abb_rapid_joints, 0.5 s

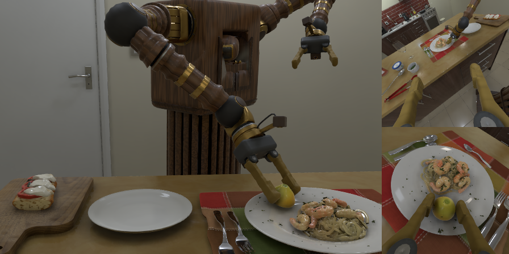R joints 93 63 48 104 13 42 105, 547 -407 42, 73 -15 -67, -20 -98 0, 46. L joints 141 47 31 141 -26 10 123, 383 69 275, 37 -79 -49, -92 -37 -9, 100. Torso joints 527. Camera 909 -1105 339, -64 74 -21, 75 66 0
T_ROB_R: MoveAbsJ [93.3,63.0,48.4,104.2,12.9,41.9,104.6], vmax, fine, tool0;
T_ROB_R: g_MoveTo 45.5;
T_ROB_L: MoveAbsJ [140.6,47.1,31.0,140.9,-25.8,9.6,123.0], vmax, fine, tool0;
T_ROB_L: g_MoveTo 100.0;
Set_torso [526.6];

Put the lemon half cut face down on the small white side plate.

T_ROB_R: MoveAbsJ [103.3,78.9,45.6,116.8,13.2,49.4,98.0], vmax, fine, tool0;
T_ROB_R: g_MoveTo 39.5;
T_ROB_L: MoveAbsJ [140.6,47.1,31.0,141.0,-25.7,9.6,123.0], vmax, fine, tool0;
